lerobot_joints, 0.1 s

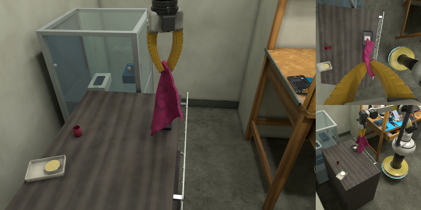R joints -79 34 94 0 90 61, 153 646 278, 0 0 -100, 31 -95 0, 7. Torso joints 17. Camera -470 580 594, 81 12 -58, 13 -99 -2
{"j1.pos": -79.2, "j2.pos": 34.5, "j3.pos": 94.2, "j4.pos": 0.0, "j5.pos": 89.8, "j6.pos": 60.9, "grip.pos": 6, "t1.pos": 17.1}

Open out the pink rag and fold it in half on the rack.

{"j1.pos": -79.3, "j2.pos": 34.4, "j3.pos": 94.3, "j4.pos": 0.0, "j5.pos": 89.8, "j6.pos": 60.9, "grip.pos": 7, "t1.pos": 17.0}
